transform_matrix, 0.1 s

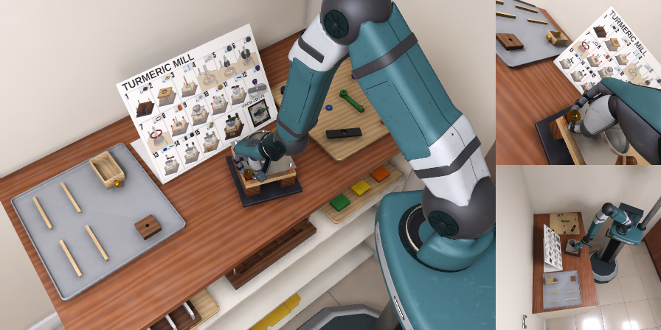R 362 -342 103, 0 0 -100, 64 -77 0, 8, tips 10 30 125, 20 62 126, 6 44 70. Base. Camera 430 361 1029, -6 -62 -78, -99 11 -1
matrix: 0.768 0.640 -0.002 0.362 0.640 -0.768 -0.001 -0.342 -0.003 -0.001 -1.000 0.103; gripper: 0.008; thumb: 0.010 0.030 0.125; index: 0.020 0.062 0.126; middle: 0.006 0.044 0.070
base: 0.000 0.000 0.000

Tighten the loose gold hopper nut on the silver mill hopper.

matrix: 0.768 0.640 -0.002 0.362 0.640 -0.768 0.000 -0.342 -0.001 -0.001 -1.000 0.103; gripper: 0.000; thumb: 0.020 0.045 0.120; index: 0.019 0.048 0.121
